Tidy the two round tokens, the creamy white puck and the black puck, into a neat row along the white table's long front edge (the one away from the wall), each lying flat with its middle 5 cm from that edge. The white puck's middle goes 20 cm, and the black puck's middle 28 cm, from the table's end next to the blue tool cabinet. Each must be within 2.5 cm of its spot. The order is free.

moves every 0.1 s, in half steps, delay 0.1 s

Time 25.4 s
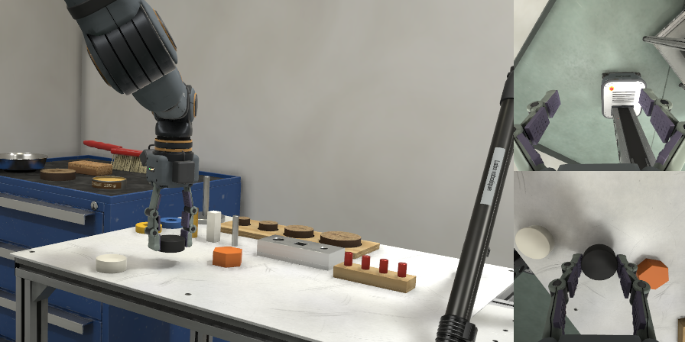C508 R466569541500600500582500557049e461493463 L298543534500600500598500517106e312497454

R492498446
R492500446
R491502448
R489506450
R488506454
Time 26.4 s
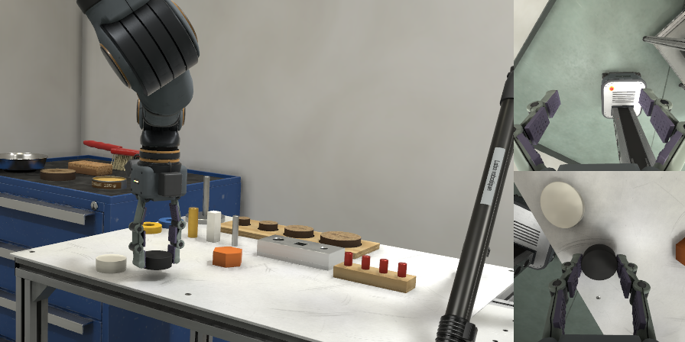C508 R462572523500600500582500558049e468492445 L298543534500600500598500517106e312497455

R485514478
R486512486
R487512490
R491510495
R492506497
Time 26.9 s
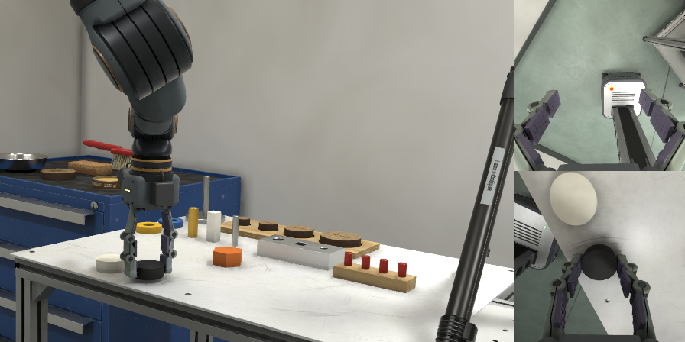C508 R460575520500600500582500557049e467493443 L298543534500600500598500517106e312497455

hold
hold
hold
R498498498500500500536
hold
hold
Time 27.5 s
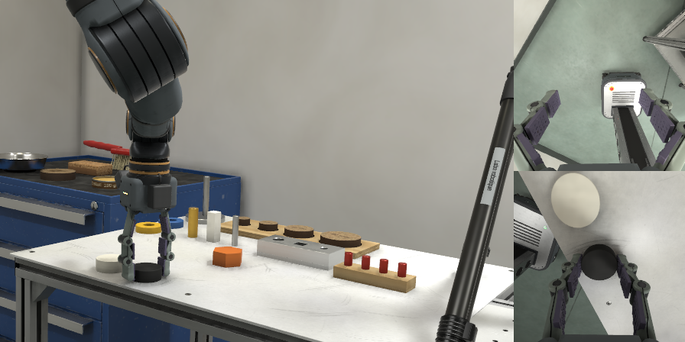C508 R459576520500600500582500557049e466494442 L298543534500600500598500517106e312497455

hold
hold
L498498498
hold
hold
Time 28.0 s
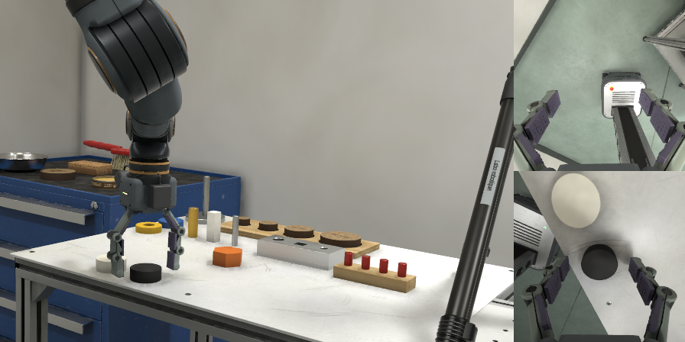C508 R459576520499600500582501558085e465494443 L298543534500600500598500517106e312497455

R500490498
R501480496
R501468496
R499460496
R499448496
R498440498
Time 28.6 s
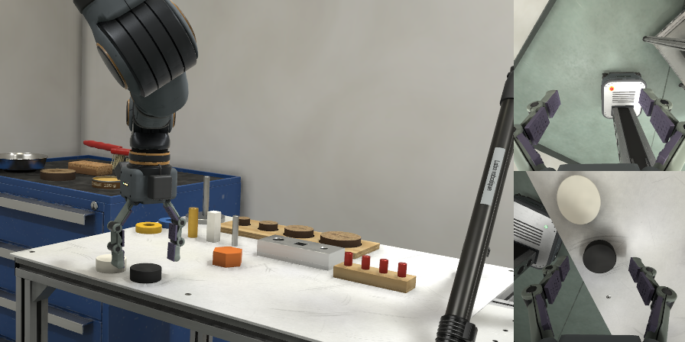C508 R459572520500600500582500557085e468492442 L298543534500600500598500517106e312497455

R500432498
R504428501
R508424501
R508422499
R508424499
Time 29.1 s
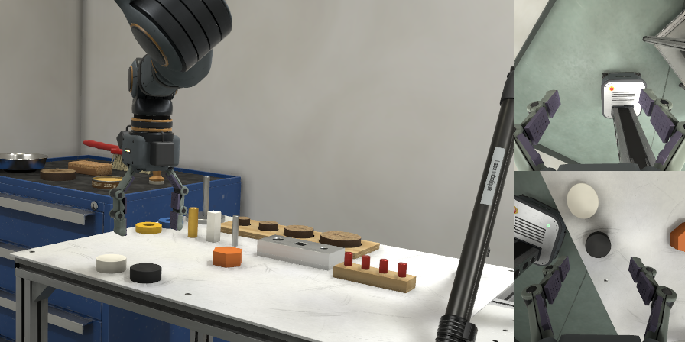C508 R460558520500600500582500557085e477485442 L298543534500600500598500517106e312497455

R508428499
R508436499
R508442499
R508454497
R507464495
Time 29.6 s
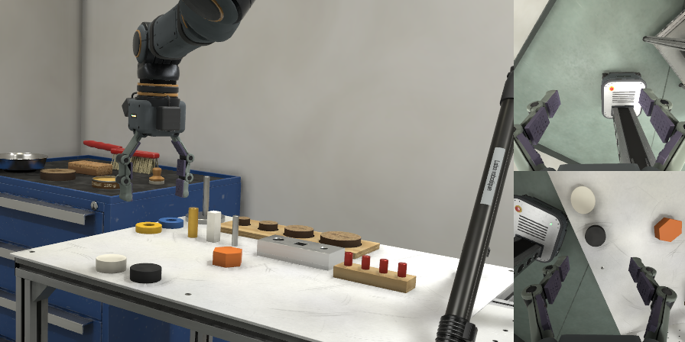C508 R462545520500600500582500557085e487472445 L298543534500600500598500517106e312497455

R505476497
R503486496500500500500
hold
hold
hold
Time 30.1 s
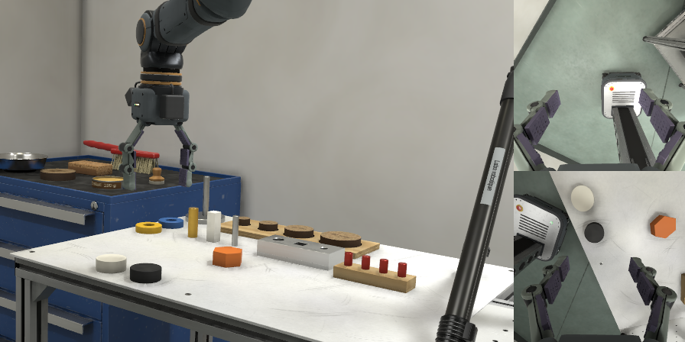C508 R463542520500600500582500557085e492464447 L298543534500600500598500517106e312497455

hold
hold
hold
hold
hold
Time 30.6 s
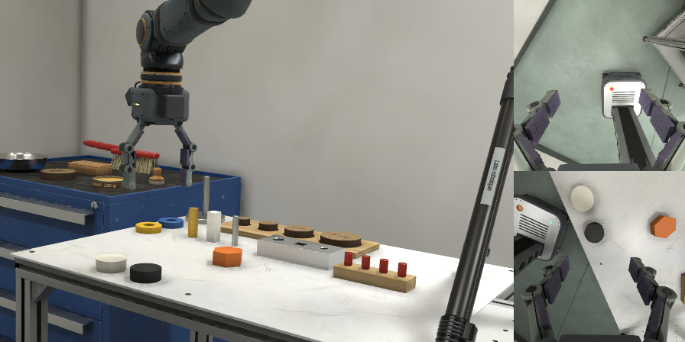C508 R463542520500600500582500558085e492464447 L298543534500600500598500517106e312497455

hold
hold
hold
hold
hold
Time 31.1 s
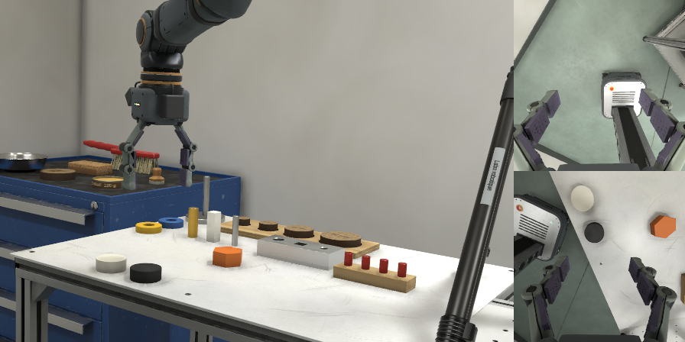C508 R463542520500600500582500558085e492464447 L298543534500600500598500517106e312497455

done
